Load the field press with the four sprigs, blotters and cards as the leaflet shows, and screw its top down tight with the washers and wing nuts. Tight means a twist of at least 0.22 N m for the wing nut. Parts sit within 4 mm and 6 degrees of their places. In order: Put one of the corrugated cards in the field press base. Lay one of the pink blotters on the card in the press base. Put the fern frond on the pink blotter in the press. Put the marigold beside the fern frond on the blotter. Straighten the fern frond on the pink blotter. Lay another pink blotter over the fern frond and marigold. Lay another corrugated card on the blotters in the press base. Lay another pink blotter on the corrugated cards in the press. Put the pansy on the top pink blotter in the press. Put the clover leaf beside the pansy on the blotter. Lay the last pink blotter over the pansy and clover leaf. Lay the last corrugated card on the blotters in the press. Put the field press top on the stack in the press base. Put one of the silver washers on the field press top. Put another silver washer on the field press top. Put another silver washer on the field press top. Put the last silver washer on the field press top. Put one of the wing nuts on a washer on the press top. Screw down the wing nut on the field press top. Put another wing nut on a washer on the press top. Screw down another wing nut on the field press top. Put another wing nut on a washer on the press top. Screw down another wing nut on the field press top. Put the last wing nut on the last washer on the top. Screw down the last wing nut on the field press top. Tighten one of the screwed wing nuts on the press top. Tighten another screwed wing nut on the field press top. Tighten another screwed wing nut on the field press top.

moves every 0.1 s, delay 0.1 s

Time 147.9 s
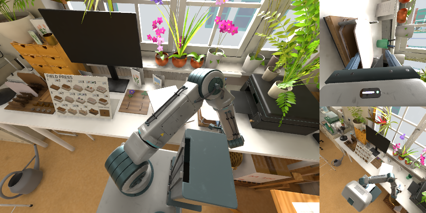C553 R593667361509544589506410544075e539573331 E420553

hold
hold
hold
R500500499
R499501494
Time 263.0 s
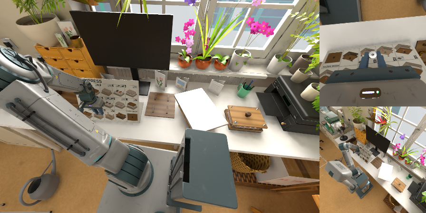C553 R408664360500600498401500511023e417541303 E420553

R572490501
R571490500
R571490501
R571489501
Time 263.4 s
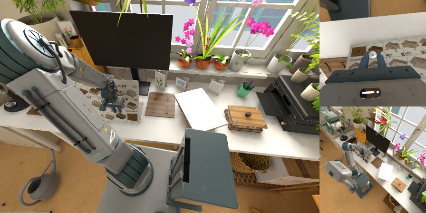C553 R438659360500600498401500511023e432533307 E420553

R571489501
R572489500
R573490500
R572490501
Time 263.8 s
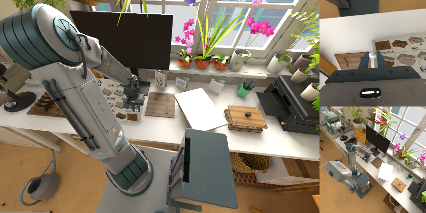C553 R467655361500600498401500511023e448529310 E420553

R572489501
R571489501
R571490500
R570493502e524508521
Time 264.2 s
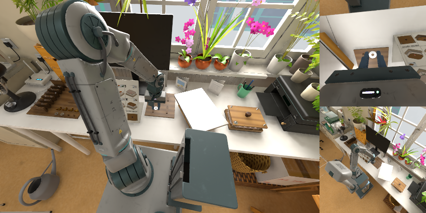C553 R497650361500600498401500511023e460528314 E420553

R571495504
R572498508
R573500510
R572502512
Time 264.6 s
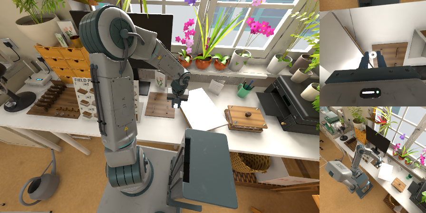C553 R527649363500600498401500511023e472532324 E420553

R570503514
R569504517
R568506519
R568508522
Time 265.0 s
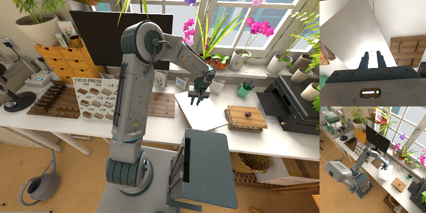C553 R556650369500600498401500511023e489542336 E420553

R567511525
R566513527e548549519
R562514527
R549511522
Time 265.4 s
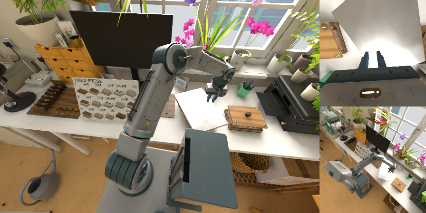C553 R584655379500600498401500511023e508560345 E420553

R535508516
R518504509
hold
R500499501
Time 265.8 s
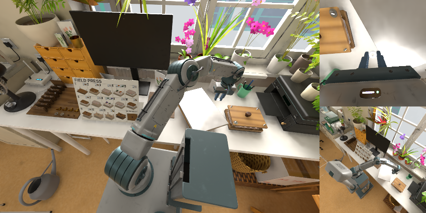C553 R596658385500600498401501511023e522575347 E420553

hold
hold
hold
B497500500
B485500500
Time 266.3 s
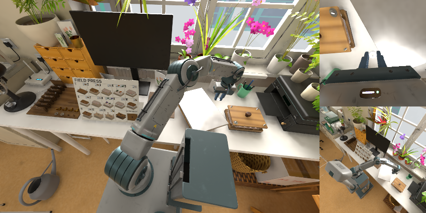C553 R596658385501600498401501511023e522575347 E420553

B469500500
B455500500
B448500499
B448500499
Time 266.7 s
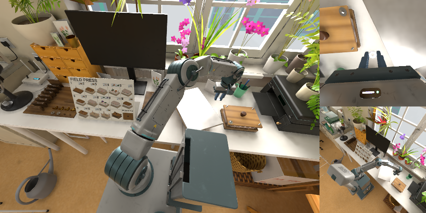C553 R596658385501600498401501511023e522575347 E420553

B455500499
B469500500
B486500500
hold
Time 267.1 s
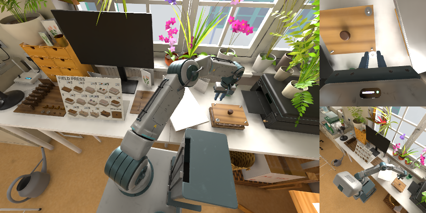C553 R596658385500600498401500511023e521575347 E420553

hold
hold
hold
hold
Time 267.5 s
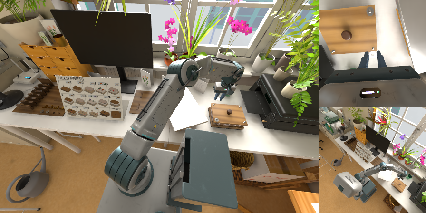C553 R596658385501600498401501511023e522575347 E420553

R499509504
R499519507
R499526507
R500525505
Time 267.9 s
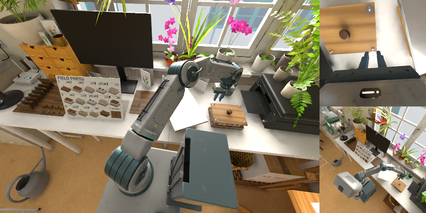C553 R596661386501600498401501511023e522577348 E420553

R500522503
R500517502
R500510500
hold
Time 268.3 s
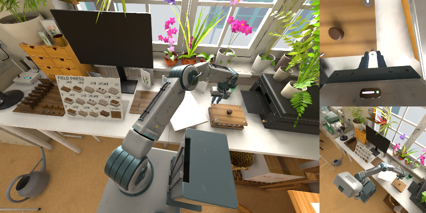C553 R596671388501600498401501511023e524583349 E420553

hold
hold
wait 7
R501500499
R501501498
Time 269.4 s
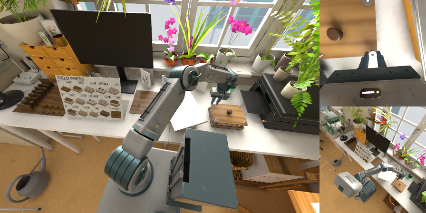C553 R596671388501600498401501511023e524583349 E420553

R500504498
R499506499
R500507500
R500508501
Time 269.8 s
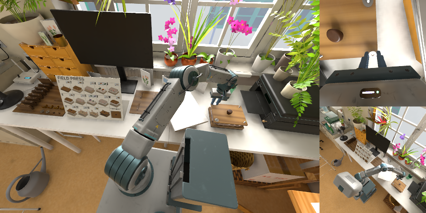C553 R596672387501600498401501511023e524583349 E420553

hold
hold
hold
R500500501500500500514
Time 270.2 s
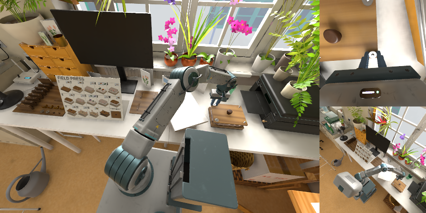C553 R596674387501600498401501511023e525584349 E420553

R500500501500500500513
hold
hold
R500495499
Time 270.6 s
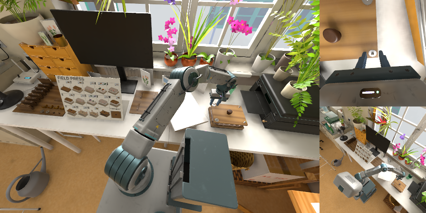C553 R596674388501600498401501511036e525584349 E420553

R500486500
R500475500
R501466500
R500466499
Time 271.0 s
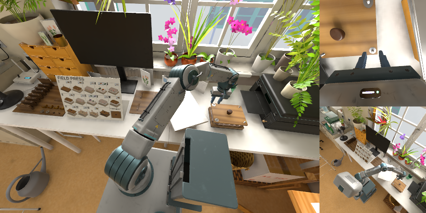C553 R596667387501600498401501511036e524582349 E420553

R500472499
R499483499
R500492500
hold
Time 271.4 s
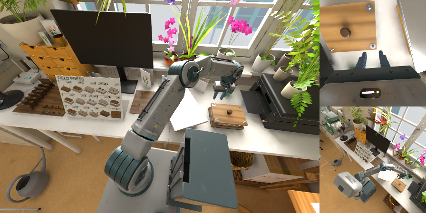C553 R596657387501600498401501511036e523576347 E420553

R500500500
hold
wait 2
B504500500
B514500499
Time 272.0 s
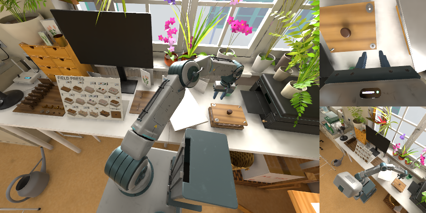C553 R596657387501600498401501511036e523576347 E420553

B529500499
B543500500
B554500501
B560500500
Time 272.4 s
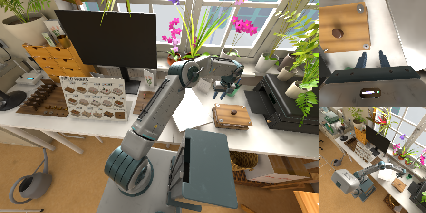C553 R596657387500600498401501511036e522576347 E420553

B561500500
B556500500
B548500500
B536500500
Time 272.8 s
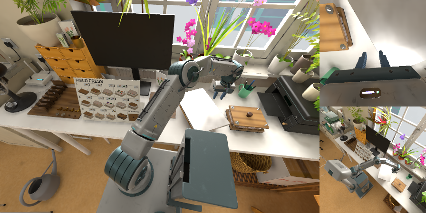C553 R596657387501600498401501511036e523576347 E420553

B521500500
hold
hold
hold
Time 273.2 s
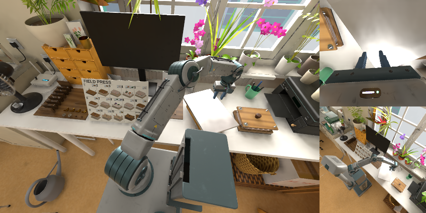C553 R596657387501600498401501511036e523576347 E420553

hold
hold
hold
R486500495
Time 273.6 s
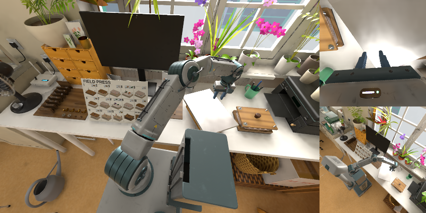C553 R596657387501600498401501511036e523576347 E420553

R471499490
R452497485
R441497481
R435496480
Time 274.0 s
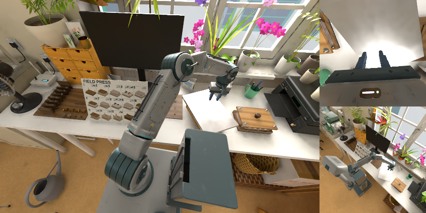C553 R586657384501600498401501511036e514566347 E420553

R434494481
R433495482
R431497482e454469483
R431498482e456472481
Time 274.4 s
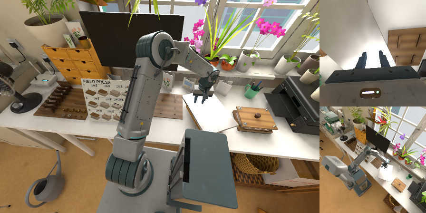C553 R558656376501600499401501511036e494549341 E420553

R432498482e459474478
R433498483
R433500485
R433500485
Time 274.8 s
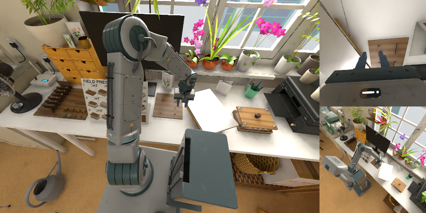C553 R530655368501600499401501511036e477537332 E420553

R432500484
R432500484
R432501486
R432501487
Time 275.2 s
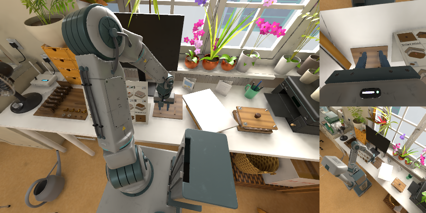C553 R502655362501600498401501511036e464530320 E420553

R431501488
R432501488
R433501488
R433501487
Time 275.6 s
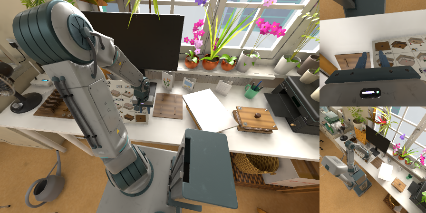C553 R474655357501600498401501511036e453527310 E420553

R432501487e474500479
R431501489e471503482
R430502492
R430503495
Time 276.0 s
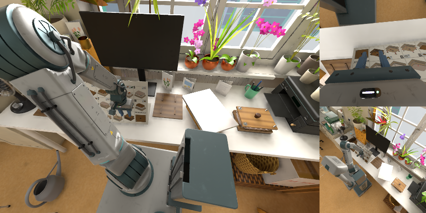C553 R446656352501600498401501511036e442527301 E420553

R431505498
R430507500
R431509503
R432511505
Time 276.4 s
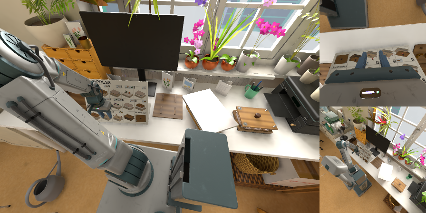C553 R417658350501600498401501511036e428532297 E420553

R433513508
R433516512
R433518516500499501500
R435521518
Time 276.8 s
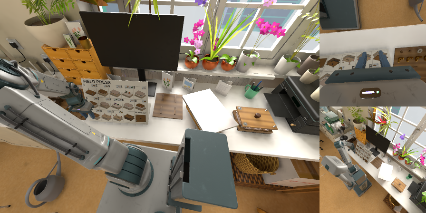C553 R389663353501600498401501511036e412543297 E420553

R436522519e464545510
R437523520
R437523523
R442523527
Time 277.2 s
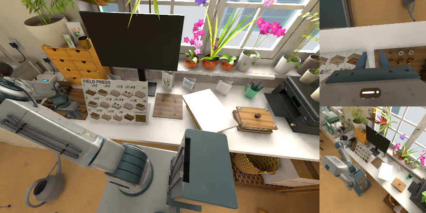C553 R362672360501600498401502510036e397561301 E420553

R448524528
R460519524
R472513518
R486505511
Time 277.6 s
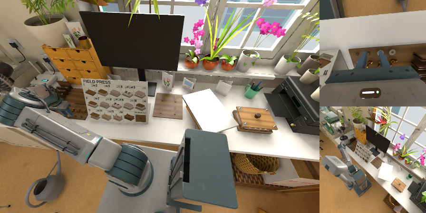C553 R340681369502600498401502510036e390584310 E420553

R495502505
hold
hold
hold
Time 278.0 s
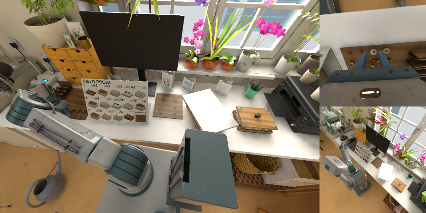C553 R336683372501600498401501510036e389589313 E420553

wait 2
R501500501
hold
R500499501
hold
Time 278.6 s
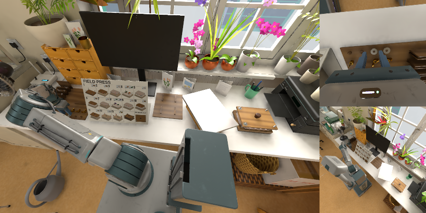C553 R336683372501600498401501510036e389588313 E420553

hold
R499508501
R497515502
R498518502
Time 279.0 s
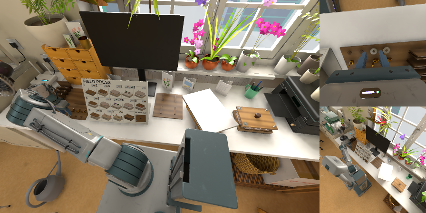C553 R336684373501600498401501510036e388591314 E420553

R500515502
hold
R500503500
hold
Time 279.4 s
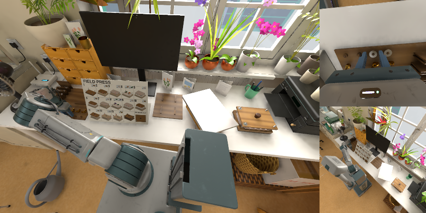C553 R336689373501600498401501510036e388594315 E420553

R500500499500500500464
hold
R500500500
hold
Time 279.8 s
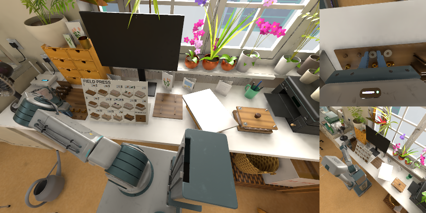C553 R335689373501600498401501510023e388594315 E420553

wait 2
R504488497
R512476493
R530469485
R546471478
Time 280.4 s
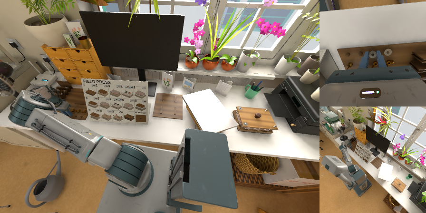C553 R338685372500600498401501510023e389588313 E420553

R555471473e518439471
R558470472
R559471473
R559472475
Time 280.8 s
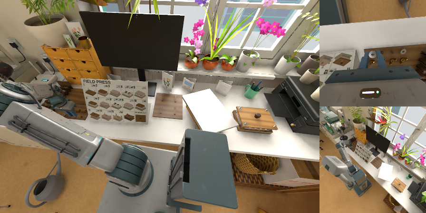C553 R358673362500600498401500510023e396564302 E420553

R560473476
R561475478
R564478481
R566482486
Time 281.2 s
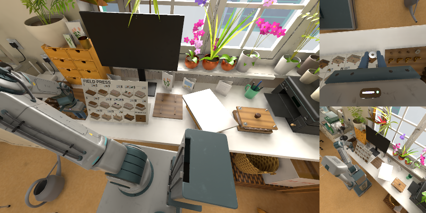C553 R383662352500600498401500510023e411544295 E420553

R569485490
R569487492
R569489496
R569491500
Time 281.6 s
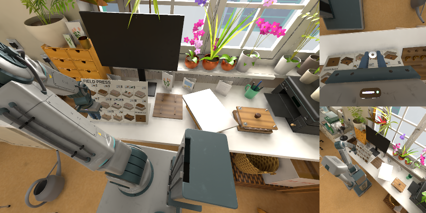C553 R410655347500600498401500510023e429531293 E420553

R570495505e530489506
R570499507500501499500
R569500509
R569499509
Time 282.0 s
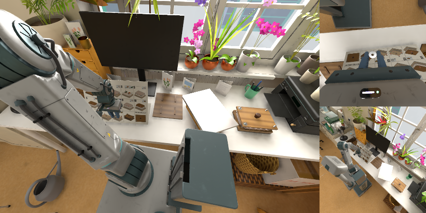C553 R439653348500600498401500510023e443526296 E420553

R570499509
R570500509
R571500509
R572498509
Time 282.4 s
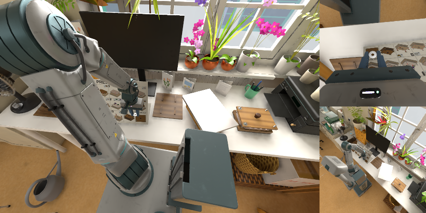C553 R467653351500600498401500511023e453524302 E420553

R572498508
R570499506
R569500506
R570499505
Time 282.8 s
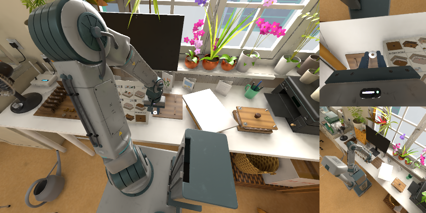C553 R496652354500600498401500511023e463526312 E420553

R570500504
R570500503
R569502503
R569502503e535520526
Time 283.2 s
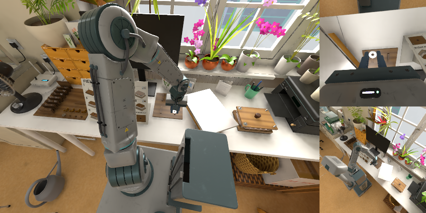C553 R525652356500600498401500511023e475531323 E420553

R569503501e537522524
R569503500
R570503499
R570502498
